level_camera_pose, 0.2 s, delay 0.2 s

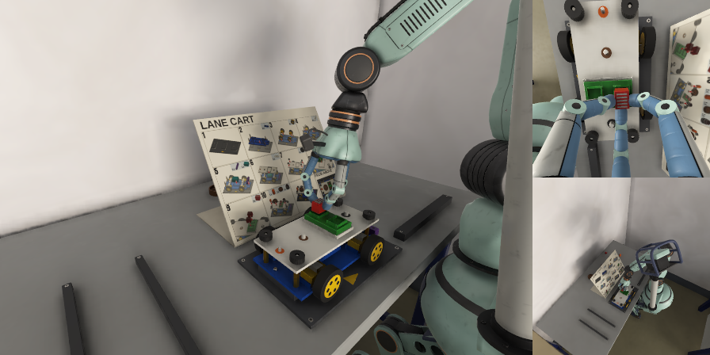R 118 241 483, -18 97 -13, -13 11 99, 11, tips 0 -16 145, 15 10 146, -7 4 142. Base. Camera 360, 0 37 93, 100 0 0
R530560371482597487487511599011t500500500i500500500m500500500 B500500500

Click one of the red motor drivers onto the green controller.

R530563371482597487487511599000t501522487i479476482m509494494
